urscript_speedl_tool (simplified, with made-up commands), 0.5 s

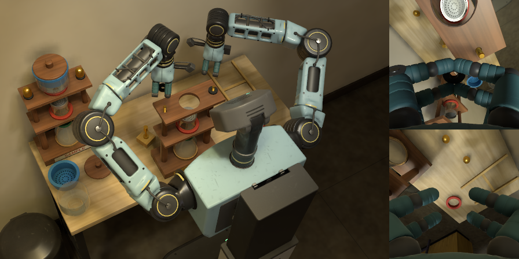R 136 1411 1193, 0 100 0, 18 0 98, 33, tips 19 -25 109, 19 25 109, -19 25 109, -19 -25 110. L -25 1295 1008, 0 100 1, -6 1 -100, 0, tips 19 5 109, 19 -6 109, -19 -6 109, -19 6 108. Camera 1671, 5 83 56, 100 -6 0

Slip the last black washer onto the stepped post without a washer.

right: speedl(in_tool([0.001, 0.000, 0.000, 0.00, 0.00, 0.00]), a=5)
right: rq_move(180)
right: set_thumb([0.000, 0.000, 0.000])
right: set_index([0.000, 0.000, 0.000])
right: set_middle([0.000, 0.000, 0.000])
right: set_ring([0.000, 0.000, 0.000])
left: speedl(in_tool([0.016, 0.041, 0.021, 0.00, 0.01, 0.10]), a=5)
left: rq_move(255)
left: set_thumb([0.000, 0.000, 0.000])
left: set_index([0.000, 0.000, 0.000])
left: set_middle([0.000, 0.000, 0.000])
left: set_ring([0.000, 0.000, 0.000])
